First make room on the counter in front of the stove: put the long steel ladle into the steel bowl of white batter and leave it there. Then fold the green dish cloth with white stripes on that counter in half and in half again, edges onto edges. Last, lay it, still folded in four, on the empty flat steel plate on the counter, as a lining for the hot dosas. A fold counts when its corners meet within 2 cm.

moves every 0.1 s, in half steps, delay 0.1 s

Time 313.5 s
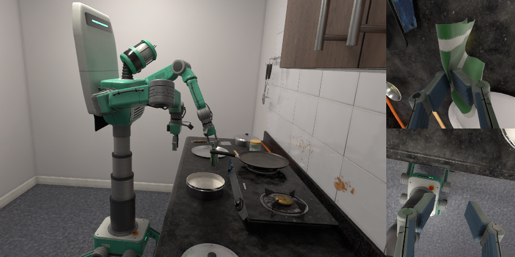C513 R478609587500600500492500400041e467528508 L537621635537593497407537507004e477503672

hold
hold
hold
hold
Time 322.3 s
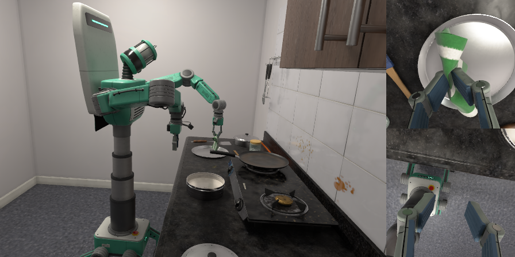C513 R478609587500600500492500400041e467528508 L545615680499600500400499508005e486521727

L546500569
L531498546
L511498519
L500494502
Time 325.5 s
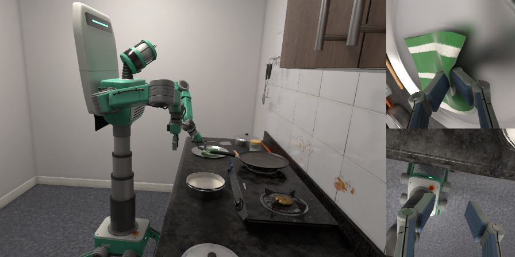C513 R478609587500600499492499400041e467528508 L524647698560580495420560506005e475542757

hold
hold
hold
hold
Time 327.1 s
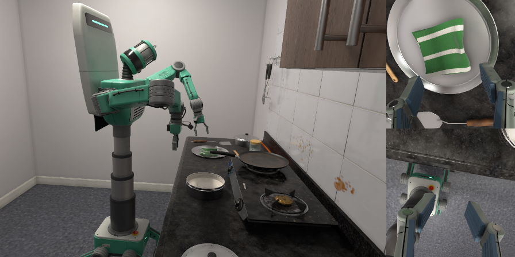C513 R478609587500600499492499400041e467528508 L519616698523597498403523507070e468507750

hold
hold
hold
hold
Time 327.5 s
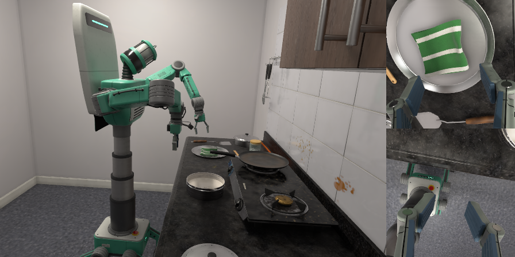C513 R478609587500600499492499400041e467528508 L519615698520598498402520508070e467506749

hold
hold
hold
hold
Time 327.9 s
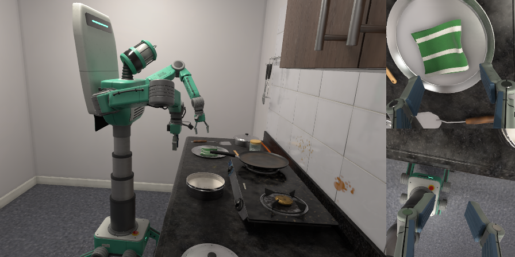C513 R478609587500600499492499400041e467528508 L519615698520598498402520507070e467506749

hold
hold
hold
hold
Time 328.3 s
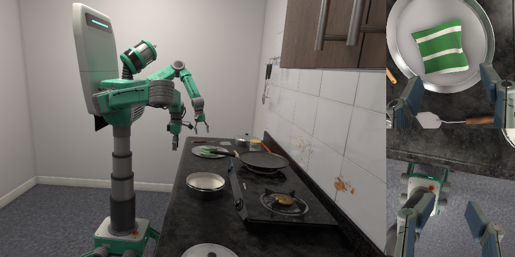C513 R478609587500600499492499400041e467528508 L519615698520598498402520507070e467506749

done
